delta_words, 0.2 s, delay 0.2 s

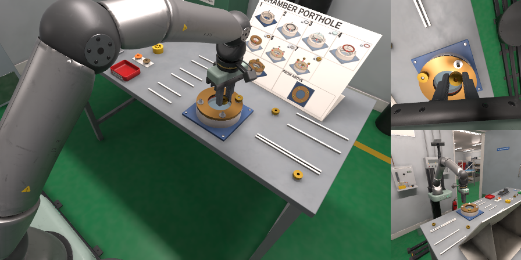R 97 507 558, 0 100 0, -82 0 -58, 25. Base. Camera 621, 2 76 65, 100 -2 0

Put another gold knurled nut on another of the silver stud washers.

R left 40 away 23 ccw 44 close 12 B500500500
